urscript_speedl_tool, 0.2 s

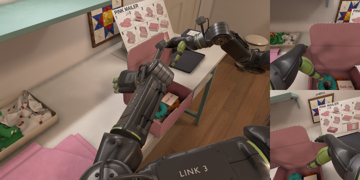R 127 417 709, -66 68 -31, -43 -1 90, 90, tips 15 -6 125, 21 99 126, 4 99 125, -12 99 122, -27 100 105. L 3 439 552, 20 83 52, 94 0 -35, 96, tips 15 11 123, 21 -105 124, 4 -105 125, -13 -105 122, -28 -104 103. Base. Camera 596, 0 64 77, 100 0 0

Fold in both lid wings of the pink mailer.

speedl(in_tool([0.009, 0.033, -0.042, -0.10, 0.32, -0.39]), a=5) # right
rq_move(26) # right
set_thumb([0.000, 0.022, 0.002]) # right
set_index([0.000, -0.012, 0.002]) # right
set_middle([0.002, -0.005, 0.000]) # right
set_ring([0.000, 0.000, 0.000]) # right
set_little([-0.003, 0.011, -0.006]) # right
speedl(in_tool([-0.028, -0.030, -0.029, 0.00, 0.00, 0.00]), a=5) # left
rq_move(7) # left
set_thumb([0.000, -0.016, 0.002]) # left
set_index([0.000, 0.000, 0.000]) # left
set_middle([0.000, 0.020, 0.000]) # left
set_ring([0.000, 0.018, 0.000]) # left
set_little([0.000, 0.011, 0.005]) # left
set_base([0.000, 0.000, 0.00])
